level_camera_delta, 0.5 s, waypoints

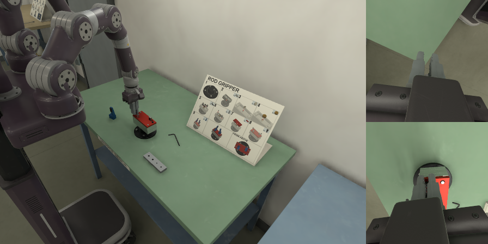R -229 695 967, 0 100 -1, 65 1 76, 8. L -544 522 1169, 1 100 -1, -45 -1 -89, 13. Base. Camera 1602, 2 62 79, 100 -3 0

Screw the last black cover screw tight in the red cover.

R508501503501627498493 L501500500 B500500501
